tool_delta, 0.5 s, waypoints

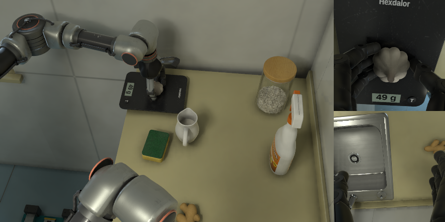R -44 810 259, 0 100 0, 12 0 99, 126, tips 0 -75 145, 23 74 147, 0 74 147, -23 74 147. L -65 1063 921, 11 99 -1, -12 0 -99, 56, tips 0 41 145, 23 -22 147, 0 -33 147, -23 -23 147. Base. Camera 1101, -2 79 61, 100 2 0

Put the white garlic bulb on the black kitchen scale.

L500500499500500500507t500502500i500484500m500495500r500485500 B500500500
